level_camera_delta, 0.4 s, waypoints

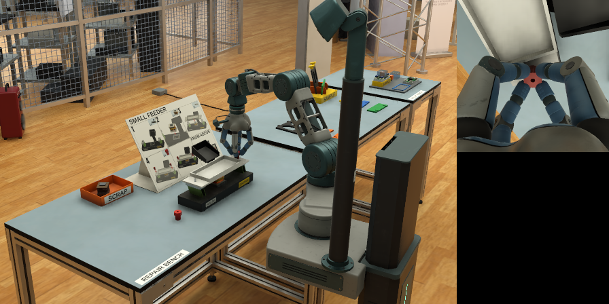R 35 865 2103, 0 100 0, 17 0 98, 18, tips 0 -19 156, 19 0 157, 0 19 157, -19 0 157. Base. Camera 995, 0 38 92, 100 0 0

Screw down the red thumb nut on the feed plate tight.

R500499500500595500485t500537472i448500450m500450452r552500449 B500500500
